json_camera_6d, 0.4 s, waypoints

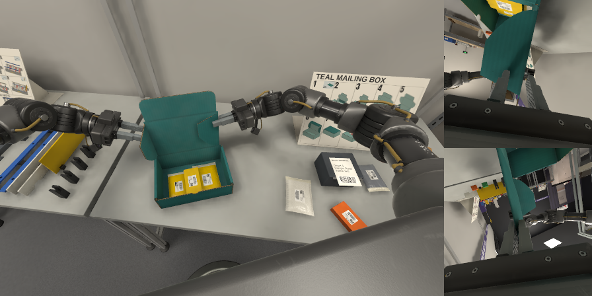R -22 -89 641, -95 30 -2, 24 71 -66, 5. L -260 -47 600, 95 18 27, -6 -73 68, 30. Head -14 52. Camera 652, 0 -61 -79
{"right": {"position": [-0.022, -0.089, 0.641], "rotation": [0.187, 0.638, 0.747, 0.238, 0.709, -0.664], "gripper": 0.005}, "left": {"position": [-0.260, -0.047, 0.600], "rotation": [-0.317, 0.658, 0.683, -0.056, -0.732, 0.679], "gripper": 0.030}, "head": [-0.246, 0.909]}

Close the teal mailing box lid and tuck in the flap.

{"right": {"position": [-0.022, -0.089, 0.641], "rotation": [0.189, 0.638, 0.746, 0.238, 0.708, -0.665], "gripper": 0.000}, "left": {"position": [-0.247, -0.047, 0.604], "rotation": [-0.322, 0.660, 0.678, -0.070, -0.731, 0.679], "gripper": 0.030}, "head": [-0.247, 0.909]}
